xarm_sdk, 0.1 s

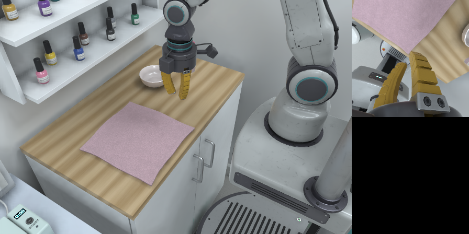R 370 79 965, 0 0 -100, 82 -57 0, 19. Camera 19 666 1505, 38 -62 -68, -85 -53 0
arm.set_servo_cartesian([369.9, 78.6, 965.2, 180.0, 0.0, 55.2])
arm.set_gripper_position(158)

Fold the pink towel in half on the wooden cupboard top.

arm.set_servo_cartesian([358.8, 74.0, 933.2, 179.9, 0.1, 65.2])
arm.set_gripper_position(145)
